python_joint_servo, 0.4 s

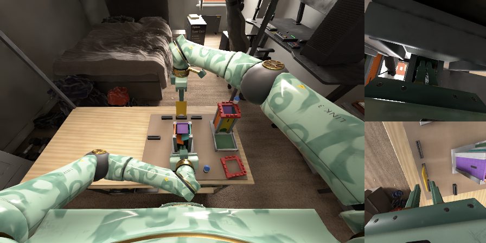R joints 93 -6 -93 40 -122 103 104, 586 3 189, 0 0 -100, -100 1 0, 26. L joints 46 11 -102 107 28 -128 148, 378 -4 46, 83 4 -55, -6 100 -1, 4. Torso joints 358. Base. Head 0 53. Camera 132 0 586, 60 0 -80, 0 -100 0
right.servo_j([1.618, -0.097, -1.627, 0.701, -2.132, 1.802, 1.815])
right.gripper.move(0.026)
left.servo_j([0.809, 0.184, -1.787, 1.872, 0.488, -2.236, 2.577])
left.gripper.move(0.004)
torso.move(0.358)
base.move(0.000, 0.000, 0.000)
head.move(-0.001, 0.924)

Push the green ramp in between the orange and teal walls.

right.servo_j([1.618, -0.100, -1.627, 0.694, -2.132, 1.803, 1.812])
left.servo_j([0.829, 0.188, -1.791, 1.860, 0.502, -2.211, 2.566])
left.gripper.move(0.007)
head.move(0.001, 0.924)
